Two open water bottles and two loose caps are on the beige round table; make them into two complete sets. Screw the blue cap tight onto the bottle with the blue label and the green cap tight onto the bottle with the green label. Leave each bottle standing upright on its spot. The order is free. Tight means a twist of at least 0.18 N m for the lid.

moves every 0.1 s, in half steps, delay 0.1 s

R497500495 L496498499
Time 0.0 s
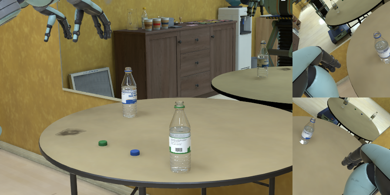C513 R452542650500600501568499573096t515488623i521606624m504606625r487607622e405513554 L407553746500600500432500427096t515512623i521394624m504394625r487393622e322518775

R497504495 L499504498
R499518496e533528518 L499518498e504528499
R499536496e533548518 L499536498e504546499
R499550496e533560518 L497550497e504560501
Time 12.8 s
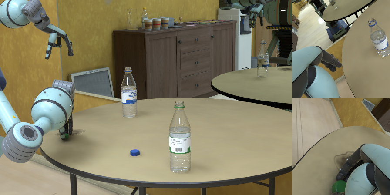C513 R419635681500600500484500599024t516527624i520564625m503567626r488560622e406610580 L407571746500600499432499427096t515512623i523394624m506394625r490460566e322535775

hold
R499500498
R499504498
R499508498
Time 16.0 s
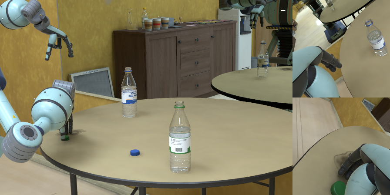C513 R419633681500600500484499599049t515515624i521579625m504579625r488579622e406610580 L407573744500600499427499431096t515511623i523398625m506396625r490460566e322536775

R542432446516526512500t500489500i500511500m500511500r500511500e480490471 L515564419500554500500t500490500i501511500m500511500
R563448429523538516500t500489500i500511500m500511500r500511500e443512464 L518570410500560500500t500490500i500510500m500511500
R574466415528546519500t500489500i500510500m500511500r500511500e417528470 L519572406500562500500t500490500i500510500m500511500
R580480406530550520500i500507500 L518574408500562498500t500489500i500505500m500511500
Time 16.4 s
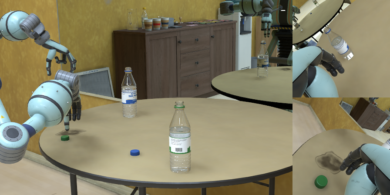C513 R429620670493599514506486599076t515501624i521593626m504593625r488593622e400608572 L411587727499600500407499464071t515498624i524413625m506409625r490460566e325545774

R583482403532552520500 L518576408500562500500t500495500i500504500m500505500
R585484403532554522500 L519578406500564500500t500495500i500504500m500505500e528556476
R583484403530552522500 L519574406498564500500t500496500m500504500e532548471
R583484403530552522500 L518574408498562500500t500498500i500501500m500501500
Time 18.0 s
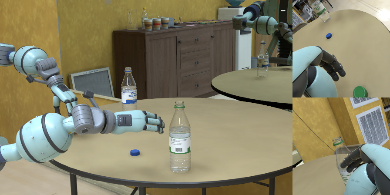C513 R497604595533548581594482472088t515496624i521598626m504598625r488599622e381618574 L420623683500600499421501562050t515486624i524421625m506421625r490460566e343568756

R556486438521538513500
R545490449516532512500
R534492461512524509500
R520494476507514506500
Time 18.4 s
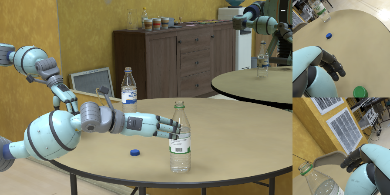C513 R508601582549540577585497448088t515496624i521598626m504598625r488599622e388615574 L420623683500600499421501562050t515486624i524421625m506421625r490460566e343568756

hold
R500500498500502500500
hold
hold
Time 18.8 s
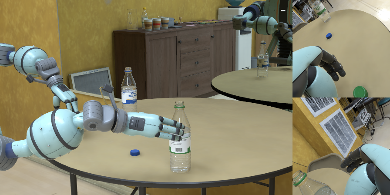C513 R510600580551539576583500444088t515496624i521598626m504598625r488599622e390615574 L420623683500600499421501562050t515486624i524421625m506421625r490460566e343568756

hold
L497498497
R498500500
L497498497
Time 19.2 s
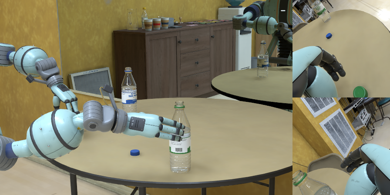C513 R510600581552539576583499444088t515496624i521598626m504598625r488599622e390615574 L420623683500600499421501562050t515486624i524421625m506421625r490460566e343568756

L497498497
hold
hold
R507506512t500503500i500497500m500497500r500498500 L494516490502502500500e498524493
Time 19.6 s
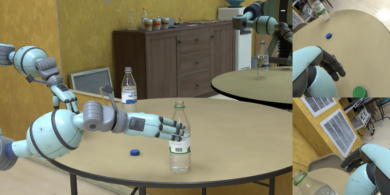C513 R510601581552539576583499444088t515496624i521598626m504598625r488599622e390615574 L420623683500600499421501562050t515486624i524421625m506421625r490460566e343568756

R518514529t500505501i500498500m501499500r500497500 L489532485e495546488
R529522542502500500500t500511501i500495501m501497500 L490544483e495548486
R535526550t500501500i500501500m501500500 L493546488e495540488
R536526554t500497500i500500499m500499500 L496540493e495536488
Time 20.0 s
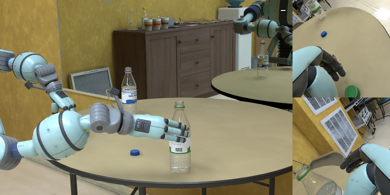C513 R515604587551539577583500444077t515503625i521594626m504596625r488596622e392616577 L419629681500600500422500562050t515486624i524421625m506421625r490460566e342574754

R534526554t500495499i500501499 L495530497e494534490
R530524546 L496516499e495522495
R525520539 Le499510498
R521516532
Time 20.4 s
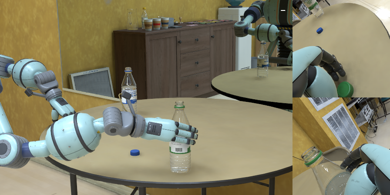C513 R522610598551539577583500444082t515499624i521595625m504595625r488596622e397617582 L418635681500600500422500562050t515486624i524421625m506421625r490460566e341580752

R515512524
R507504514 L497498497
hold
hold
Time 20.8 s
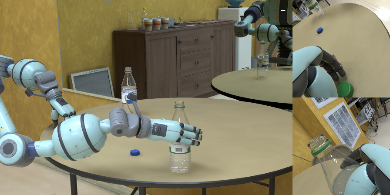C513 R525612603551539576583500444082t515498624i521595625m504595625r488596622e400617585 L418635681500600500422500562050t515486624i524421625m506421625r490460566e341580753

hold
R499500498
L499500498
L499504498
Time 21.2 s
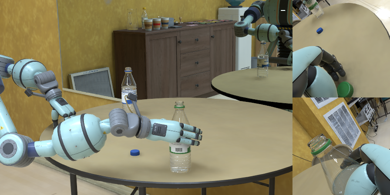C513 R525612603551539576583500444082t515498624i521595625m504595625r488596622e400617585 L418635680500600500422500562050t515486624i524421625m506421625r490460566e341580753

L499508498
L496510499
L496510499
L498510500
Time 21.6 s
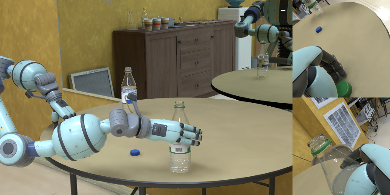C513 R525612603551539576583500444082t515498624i521595625m504595625r488596622e400617585 L419637680500600500422500562050t515486624i524421625m506421625r490460566e341581752

L498498500
hold
hold
hold
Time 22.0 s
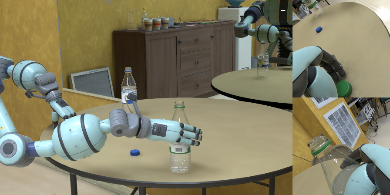C513 R525612603551539576583500444082t515498624i521595625m504595625r488596622e400617585 L419637681500600500422500562050t515486624i524421625m506421625r490460566e341581752

hold
hold
hold
hold
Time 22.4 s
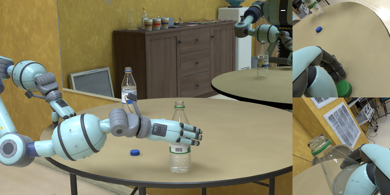C513 R525612603551539576583500444082t515498624i521595625m504595625r488596622e400617585 L419637681500600500422500562050t515486624i524421625m506421625r490460566e341581752

hold
Rt500505500i500495500m500496500r500498500 Lt500496500i500503500m500503500
Rt500506500i500494500m500495500r500496500 Lt500492500i500507500m500507500
Rt500506500i500494500m500495500 Lt500490500i500510500m500510500
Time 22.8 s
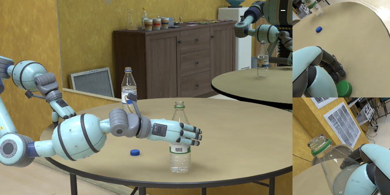C513 R525612603551539576583500444077t515501624i521593625m504593625r488595622e400617585 L419637681500600500422500562047t515484624i524422625m506422625r490460566e341581752

Rt500506500i500494500m500495500r500496500 Lt500489500i500511500m500511500
Rt500506500i500494500m500495500r500496500 Lt500490500i500511500m500511500
Rt500505500i500494500m500495500r500496500 Lt500492500i500505500m500505500
Rt500505500i500494500m500495500r500496500 Lt500499499i500501499m500501499
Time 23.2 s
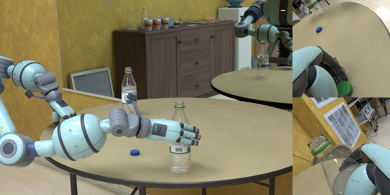C513 R525612603551539576583500444063t515508624i521585625m504587625r488590622e400617585 L419636681500600500422500562026t515475625i524434626m506433626r490460566e341581752

Rt500505500i500495500m500495500r500496500 Lt500492498i499503499m500503498r500500498
Rt500504500i500495500m500495500r500495500 Lt501486496i499506498m500507497r500500497
Rt500504500i500495500m500495500r500495500 Lt501489497i499505499m500506498
Rt500504500i500495500m500495500r500495500 Lt501488497i499506499m500507498r500500497
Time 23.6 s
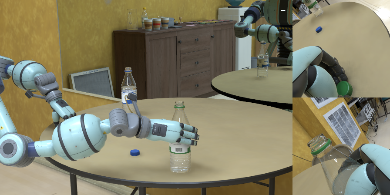C513 R525612603551539576583500444051t515513624i521578625m504581625r488584622e400617585 L419637681500600500422500562025t515473624i524434625m506433625r490459564e341581752

Rt500504500i500496500m500495500r500495500 Lr500500497
Rt500499500i500496500m500495500r500495500
Ri500496500m500495500r500499500 Lr500500497
Rt500498500i500496500m500495500
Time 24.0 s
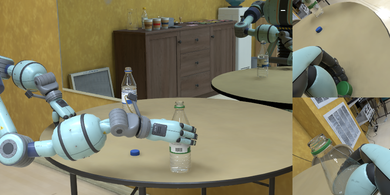C513 R525612603551539576583500444044t515515624i521573625m504574625r488580622e400617585 L419636681500600500422500562024t515473624i524434626m506433625r490459561e341581752

Ri500501500m500495500 Lr500499497
Rm500495500
Rt501512499i500495499m500498499r500498499
Rt502524497i500487498m500495498r500497499 Lr500499498
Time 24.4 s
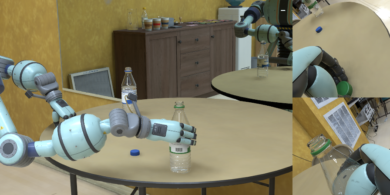C513 R525612603551539576583500444044t515513624i521573625m505571626r488580622e400617585 L419636681500600500422500562024t515473624i524434626m506433625r490459558e341581752

Rt502531493i500483496m500492497r500495499
Rt502527494m500491497r500494499
Rt501524494i499484496m500490496
Rr500493499
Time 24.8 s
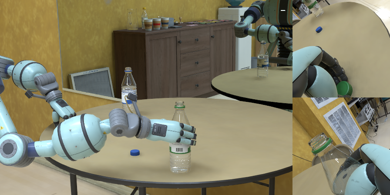C513 R525612603551539576583500444034t516521623i521570624m505571625r488580621e400617585 L419636681500600500422500562024t515473624i524434626m506433625r490458556e341581752

hold
hold
R494474501 L497468497502498500500
R487450509500498500500 L496436501502492500500
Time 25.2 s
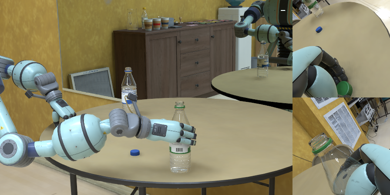C513 R525612603551539577583500444034t515521623i521569624m504570625r487579621e400617585 L419636681500600500422500562024t515473624i524434626m506433625r490458556e341581752

R468442529500490500500 L500408510500472500500i499506498r499499500
R446458553500484500500 L501400523500452500500
R430476569500480500500 L505400532500434500500e505452514
R424488576500478500500 L507406539500426500500t501486496i499507498m500508497e512426511
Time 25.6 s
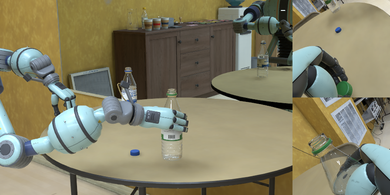C513 R518603611546539580587500450034t515521623i520569624m504570625r487579621e398618584 L419618684500600500409500542024t515474624i524435625m506433625r489457556e342574755

R423498578500476500500 L509410539500420498500t501484496m500509497e516418504
R424498576500476500500 L507412539500420498500i499508498e518412494
R424496576500476500500 L507412539500420500500e520414484
R421496578500476500500 L507410541500420500500e518404476
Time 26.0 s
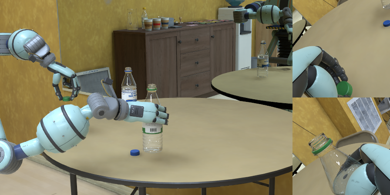C513 R502603628532539586594500465034t515521623i520569624m504570625r487579621e390622585 L421600693500600500401500486024t515473624i524435625m506434625r489457556e345557755

R423498580500476500500 L507412539500422500500e516400467
R424498576500476500500 L508416537502426500500e511406464
R423498578500474500500 L507424532500434500500e507416461
R424498576500476500500 L504436526500444500500t501486496i499506498m499508497e505438464
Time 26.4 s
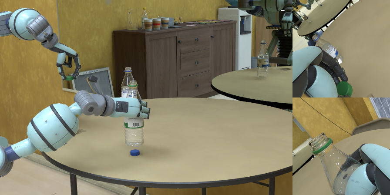C513 R486603645518539590598500481034t515521623i520569624m504570625r487579621e383625586 L423583701499600500423499437024t515473624i524435625m506434625r489457556e348536748

R424498576500476500500 L501448523500456500500t501488497i499505499m499507498e506456468
R426496577500476500500 L500462516500466500500t501489497e502464474
R426496577500476500500 L500478508502480500500e500478484
R426498577500478500500
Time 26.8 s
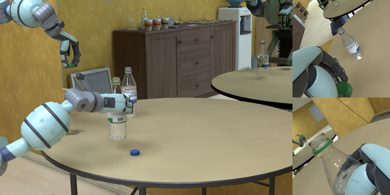C513 R470603662502539592600500498034t515521623i520569624m504570625r487579621e378627587 L424573706499600499445499417024t516474624i524435625m506434625r489457556e349523741

R424498576500478500500
R423498578500476500500
R423496578500476500500
R426496577500476500500
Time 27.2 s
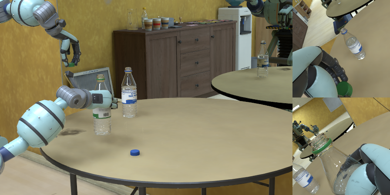C513 R454604679487539591599500514034t515521623i520569624m504570625r487579621e376629590 L424573706499600500446499416024t516474624i524435625m506434625r489457556e349522740

R426496575500476500500
R424498576500476500500
R426498575500478500500
R429498571500480500500
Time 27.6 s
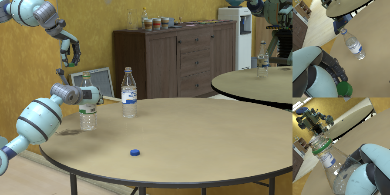C513 R438604695472539588595500530034t515521623i520569624m504570625r487579621e377631595 L424573706499600500446499416024t516474624i524435625m506434625r489457556e349522740

R440508562500482500500
R451520548500486500500
R473532526498492500500
R487534509
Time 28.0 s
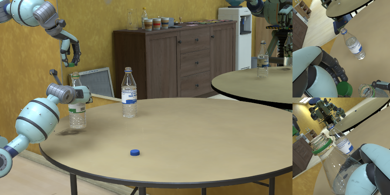C513 R427607708462539584591501541034t515521623i520569624m504570625r487579621e377633601 L424573706499600500446499416024t516474624i524435625m506434625r489457556e349522740

R496522499500498498500e497504512
hold
hold
R499496498498500500500
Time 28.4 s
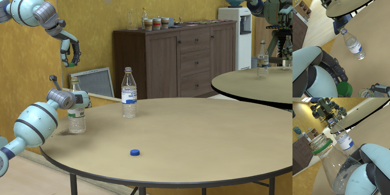C513 R426611708461539584591500542034t515521623i520569624m504570625r487579621e374633601 L424573706499600500446499416024t516474624i524435625m506434625r489457556e349522740

hold
hold
hold
hold
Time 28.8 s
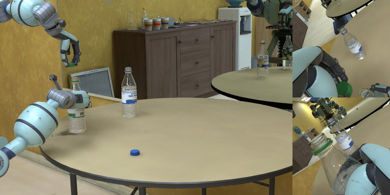C513 R426611708461539583591500542034t515521623i520569624m504570625r487579621e374633601 L424573706499600500446499416024t516474624i524435625m506434625r489457556e349522740

Rt502522496
hold
hold
hold
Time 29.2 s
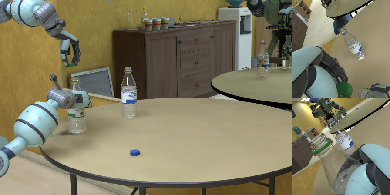C513 R426611708461539583591500542034t514520623i520569624m504570625r487579621e374633601 L424573706499600500446499416024t516474624i524435625m506434625r489457556e349522740

R499502496496500499500
R499506496 Lt499489497
R499508498496500501500
R497508497
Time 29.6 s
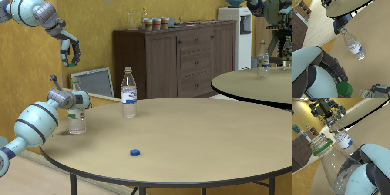C513 R426612708461541583591501542034t514520623i520569624m504570625r487579621e374633601 L424573706499600500446499416024t515474624i524435625m506434625r489457556e349522740

R499508498
R499510498
R499508498
Lt501488498
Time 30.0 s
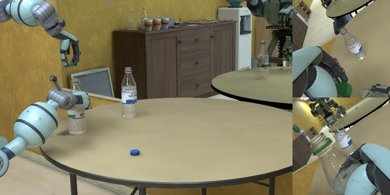C513 R426613708461541583591501542034t515520623i521569624m504570625r488579621e374633601 L424573706499600500446499416024t514474624i524435625m506434626r489457556e349522740

R498506500
hold
R499506498498500501500
hold
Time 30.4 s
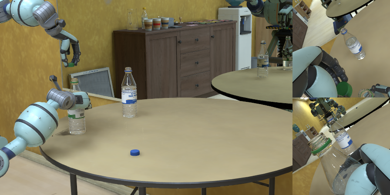C513 R426613708461541583591501542034t515520623i521569624m504570625r488579621e375633601 L424573706499600500446499416024t515474624i524435625m506434626r489457556e349522740

R499506498
hold
L501504494
L510514486499500498500
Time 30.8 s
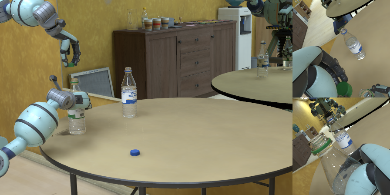C513 R426613708462541583591501542034t515520623i521569624m504570625r488579621e375633601 L424573706499600500446499416024t515474624i524435625m506434626r489457556e349522740

L515524481
L515532481500500498500
L510534484
Rt500523495i500487497m500490496 L505528489t502488497m501507497
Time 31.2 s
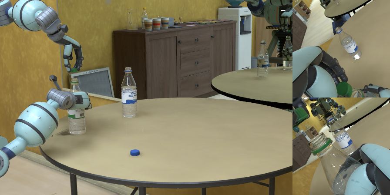C513 R426613708462541583591501542034t515520623i521569624m504570625r488579621e375633601 L427579703500600500446500416024t515474624i524435625m506434626r489457556e351525737

L499518496
L498510500
L498502500
hold
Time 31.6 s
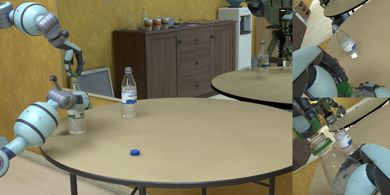C513 R426613708461541582591501542034t515520623i521569624m504570625r488579621e375633601 L428582702500600500446500416024t516474624i524435625m507434625r489457556e353527736

hold
L499500498
L498506500
L498510500
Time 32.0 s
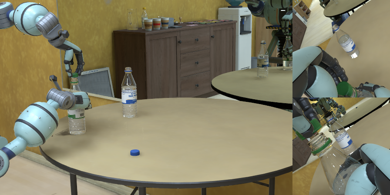C513 R426613708461541582591501542034t515520623i521569624m504570625r488579621e375633601 L428582702500600500446500416024t516474624i524435625m507434625r489457556e353527736

L498510500
L499510498
L499510498
L499510498
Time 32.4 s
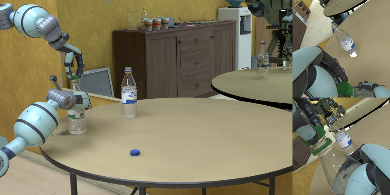C513 R426613708461541582591501542034t515520623i521569624m504570625r488579621e375633601 L428585702500600500446500416024t516474624i524435625m507434625r489457556e353528737

L499512498
L499512498
L498498500t501487497
Lt501486497
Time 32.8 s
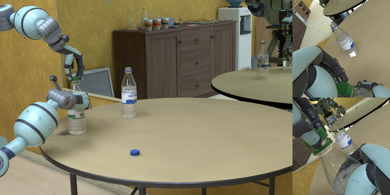C513 R426613708461541583591501542034t515521623i521569624m504570625r488579621e375633601 L428586702501600500446500416024t516474624i524435625m507434625r489457556e353530737

Lm499507498
Li499506498
hold
hold
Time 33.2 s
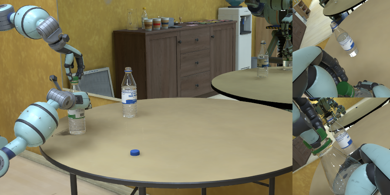C513 R426613708461541582591501542034t515521623i521569624m504570625r488579621e375633601 L428586702500600500446500416024t516474624i524435625m506434625r489457556e353529737

L499500498500504500500t501485496m500508497
L499500498500526500500t501480494i498508498m500510496
L499502498500552500500i498509498
L498502500500570500500t501479494i498510498m500511496
